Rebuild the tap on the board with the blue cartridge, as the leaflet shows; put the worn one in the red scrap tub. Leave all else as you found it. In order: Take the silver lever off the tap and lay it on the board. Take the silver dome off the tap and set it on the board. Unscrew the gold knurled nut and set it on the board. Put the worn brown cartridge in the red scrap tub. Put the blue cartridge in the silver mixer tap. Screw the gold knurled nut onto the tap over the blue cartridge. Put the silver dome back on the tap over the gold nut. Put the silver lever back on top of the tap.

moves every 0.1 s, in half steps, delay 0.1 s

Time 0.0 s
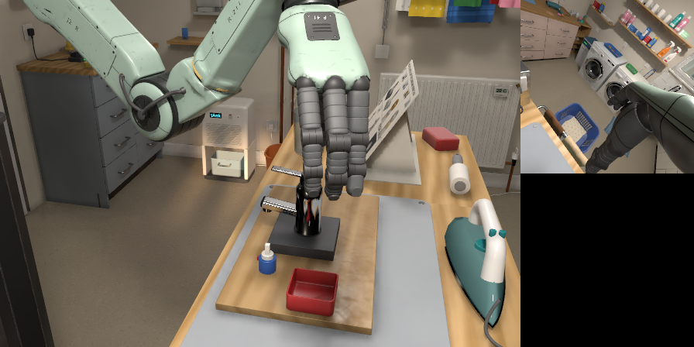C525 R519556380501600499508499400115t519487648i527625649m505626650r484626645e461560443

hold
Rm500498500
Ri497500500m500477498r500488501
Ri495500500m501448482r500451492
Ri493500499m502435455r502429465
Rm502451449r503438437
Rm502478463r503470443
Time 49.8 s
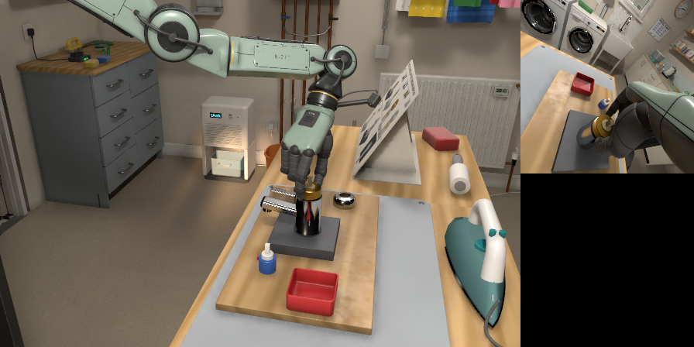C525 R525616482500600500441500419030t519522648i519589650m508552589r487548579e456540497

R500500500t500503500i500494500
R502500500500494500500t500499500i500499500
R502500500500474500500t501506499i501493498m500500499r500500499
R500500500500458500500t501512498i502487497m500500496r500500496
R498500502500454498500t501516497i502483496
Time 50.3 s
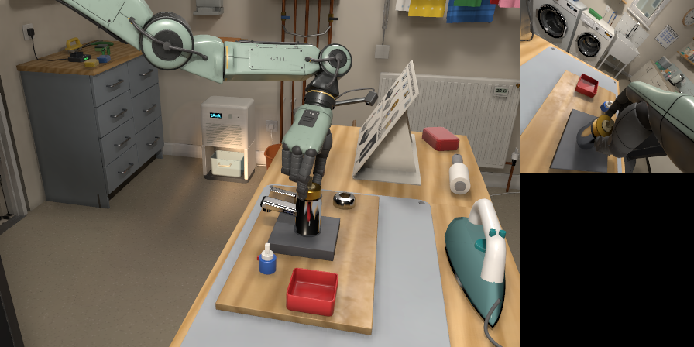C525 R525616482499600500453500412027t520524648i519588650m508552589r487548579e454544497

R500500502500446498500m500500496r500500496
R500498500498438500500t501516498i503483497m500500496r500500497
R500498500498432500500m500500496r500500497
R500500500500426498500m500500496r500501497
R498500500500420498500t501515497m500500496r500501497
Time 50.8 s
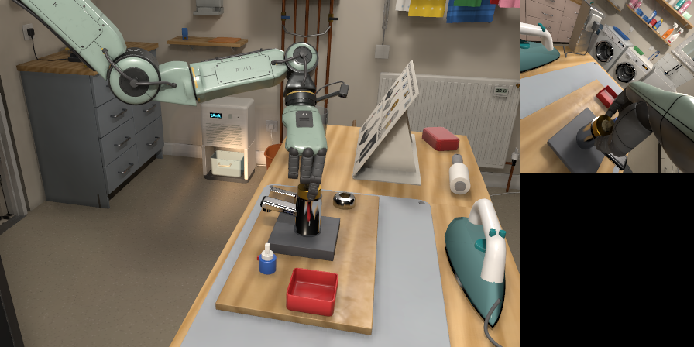C525 R525616482499600500509500400026t519525649i520587650m508552582r487549573e436561496

R498500500500420498500
R500500500500422500500m500500497r500501497
R500500500500424500500m500501497r500501497
R500500500500428498500
R498500500502432498500m500501498r500501498
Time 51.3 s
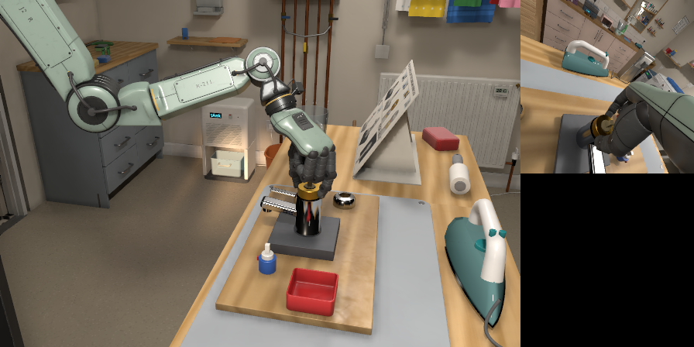C525 R525615482499600499575500433026t520525649i520587650m508553577r487550568e417573490

R498500500502434498500
R500500500502436500500
R500500500502438500500
R500500500502440500500
R500500500502438500500
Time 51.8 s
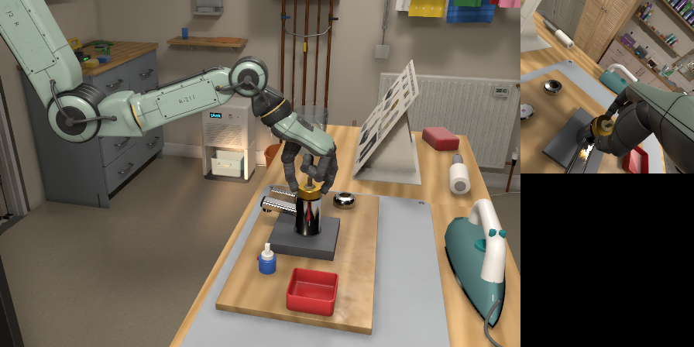C525 R525615482500600499599500489026t520525649i520587650m508554576r487551567e410576484

R500500500502438500500
R500500500502438502500
R500500500502436502500
R500500500502432502500
R500500500502430502500
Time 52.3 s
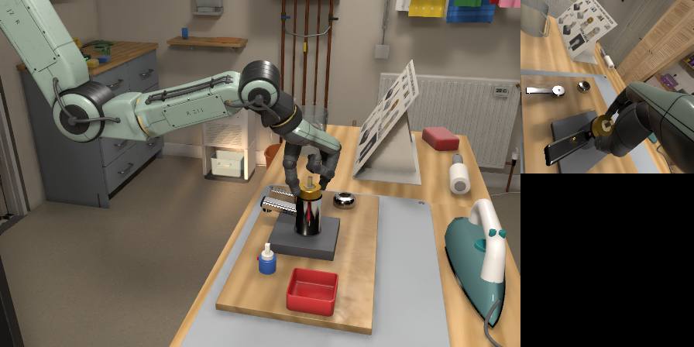C525 R525615482501600499588500548026t520525649i520587650m508554576r487551567e416574478

R500500500502428502500
R498500500502424502500
R500500500502422504500
R500500498502424504500
R500500498502428504500
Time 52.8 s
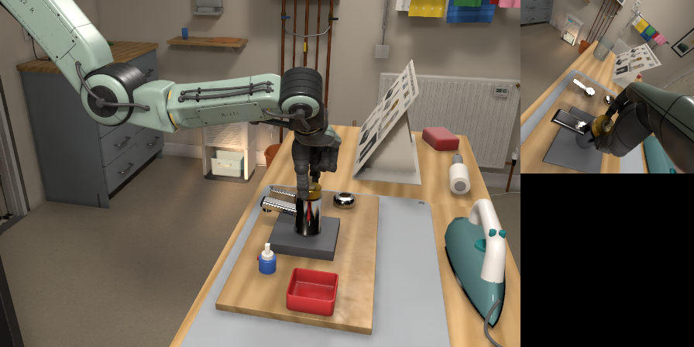C525 R525615482501600499535500594026t520525649i520587650m508554576r487551567e433563471

R498500500500436504500
R498500500500444502500
R498500498500450502500
R500500500500458504500
R500500500500476504500
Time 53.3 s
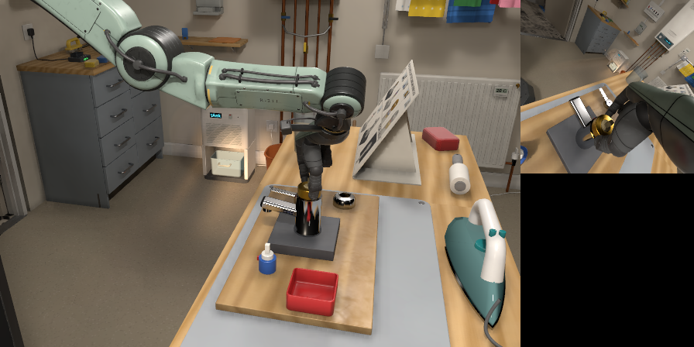C525 R525615482501600500480500598026t521525649i520587650m508554576r487551567e451547469

R498500498500494502500
R498500498
hold
Rt500510498i501489498
R500500500500504502500t500502500i500497500
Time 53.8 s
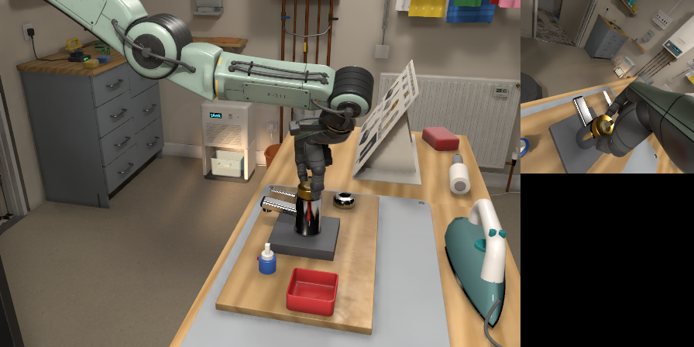C525 R525615482501600500474500596026t520525649i520587650m508554576r487551567e455541469

Rt500499500i500501500
R498500498500502500500
R500500500500508500500t500499500i500501500
R500500500500528500500t501499500
R500500500500544500500t501496500i500503500
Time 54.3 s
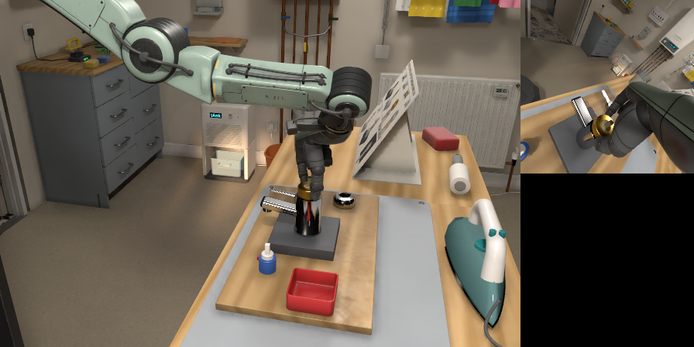C525 R525615482500600500481500598030t520523649i520589650m508554576r487551567e454543469

R498500500500552500500t500494500i500506500m500499505r500498505
R498500500500560500500t499495500i500507499m500499507r500497507
R498502500500568500500i500503500m500501508r500497508
R498502500500574500500m500500507r500499507
R498502500500578498500i499499500m500500506r500500506
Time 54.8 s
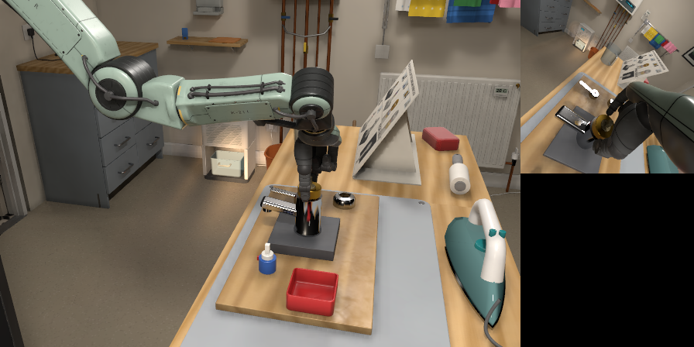C525 R525615482499600500537501593038t520517649i520596650m508553583r487548575e437560470

R500500502500576498500m500499505
R500500502500574498500
R500502500500572498500
R500502502500568500500
R500500502498566500500
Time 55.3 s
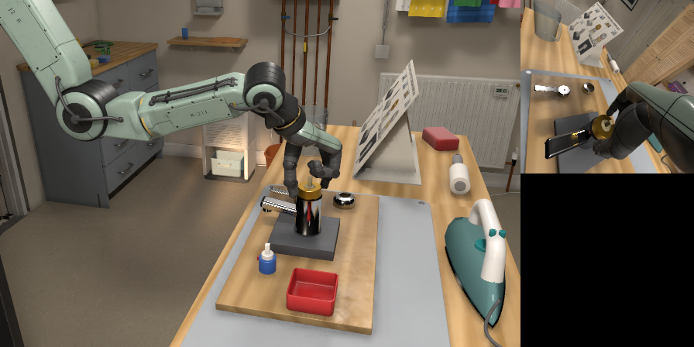C525 R525615482500600501589500545038t520517649i519595650m508553589r487548579e418573477

R500502502498564498500
R498502500498562498500
R500500500498560500500
R500500502498560500500
R500502502498562500500
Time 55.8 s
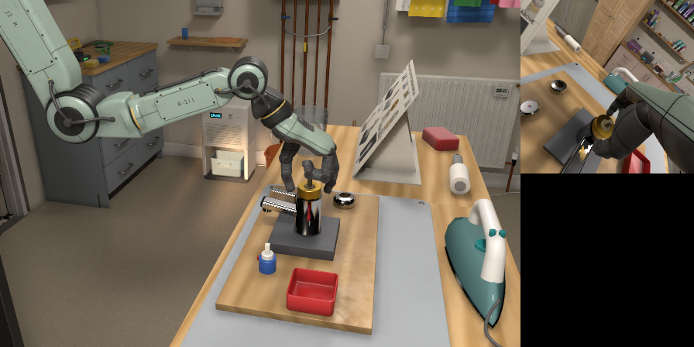C525 R525615482500600501599500486038t520517649i519595650m508553589r487548579e410576483

R500502500498564500500
R502500500498564500500
R502500502498566502500
R500502502498568502500
R500500500498572502500
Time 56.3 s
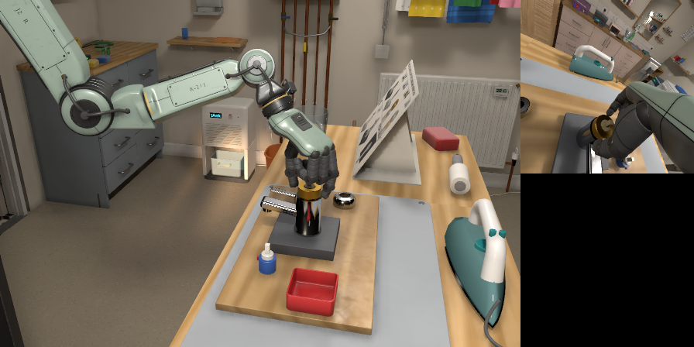C525 R525615482501600501572500431038t520517649i519595650m508553589r487548579e414575489

R500500500498578502500
R500500502498580502500
R500500502498580502500
R500498502500578502500
R500498500500572504500
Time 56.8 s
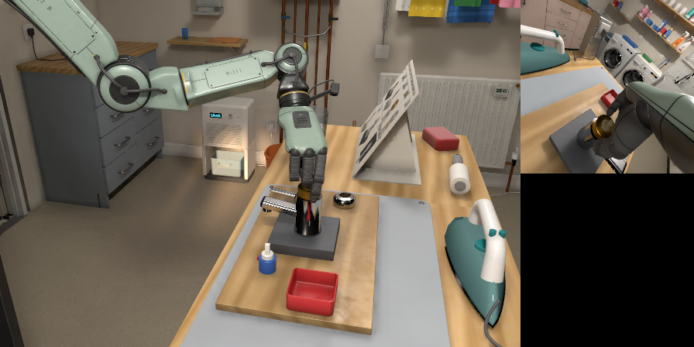C525 R525616482502600500506500400038t520517649i519595650m508553589r487548579e431565496

R500498500500568504500
R500498500500558502500
R500498500500550502500
R500498500500546502500
R500496500500536502500
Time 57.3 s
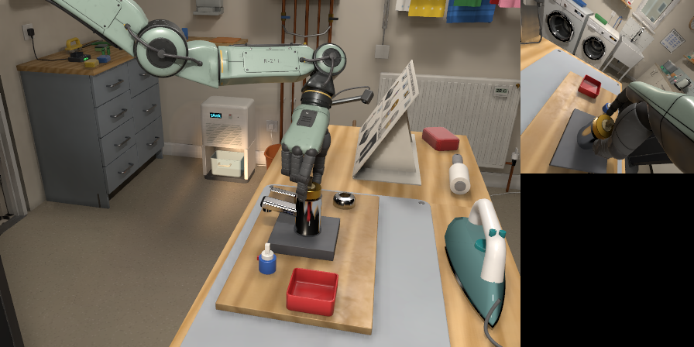C525 R525616482501600500450500413038t520517649i519595650m508553589r487548579e450548498

R498498498500518502500
hold
hold
R500498502
hold
